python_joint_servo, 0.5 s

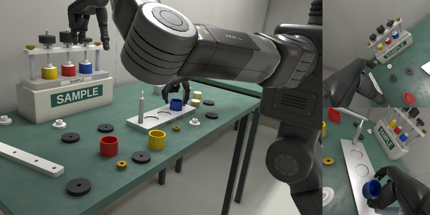R joints 82 38 -93 109 57 -54 40, 468 -52 912, 0 0 -100, 76 65 0, 65, tips 15 7 124, 24 87 125, 6 86 125, -10 40 66, -21 40 59. L joints 106 72 -74 101 82 -86 28, 471 389 1171, 0 0 -100, -100 0 0, 96, tips 15 12 123, 23 -106 124, 6 -106 125, -10 -40 66, -22 -39 60. Torso joints 309. Base. Camera -121 855 1272, 55 -76 -35, -78 -61 9
right.servo_j([1.433, 0.670, -1.626, 1.908, 0.996, -0.935, 0.701])
right.gripper.move(0.065)
right.move_thumb(0.015, 0.007, 0.124)
right.move_index(0.024, 0.087, 0.125)
right.move_middle(0.006, 0.086, 0.125)
right.move_ring(-0.010, 0.040, 0.066)
right.move_little(-0.021, 0.040, 0.059)
left.servo_j([1.844, 1.262, -1.286, 1.771, 1.434, -1.497, 0.497])
left.gripper.move(0.096)
left.move_thumb(0.015, 0.012, 0.123)
left.move_index(0.023, -0.106, 0.124)
left.move_middle(0.006, -0.106, 0.125)
left.move_ring(-0.010, -0.040, 0.066)
left.move_little(-0.022, -0.039, 0.060)
torso.move(0.309)
base.move(0.000, 0.000, 0.000)

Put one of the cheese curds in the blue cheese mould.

right.servo_j([1.528, 0.681, -1.563, 1.937, 1.126, -1.021, 0.667])
right.move_little(-0.021, 0.039, 0.060)
left.move_little(-0.021, -0.039, 0.060)
